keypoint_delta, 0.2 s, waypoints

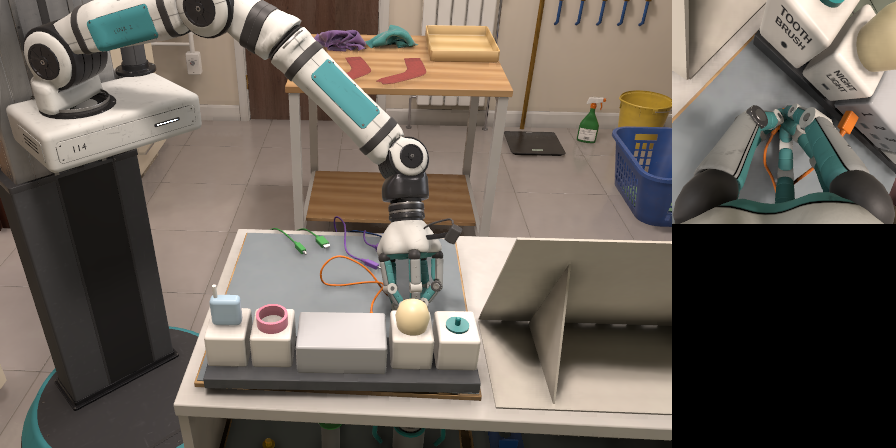R 123 674 812, 5 79 -61, -97 19 17, 1, tips 0 -7 146, 10 -2 149, 1 4 145, -6 14 147, -12 -7 145. Base. Camera 1560, 0 53 85, 100 0 0

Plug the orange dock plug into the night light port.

R500505502495500502503499500t500510494i481505486m493488490r509482489l512508492 B500500500
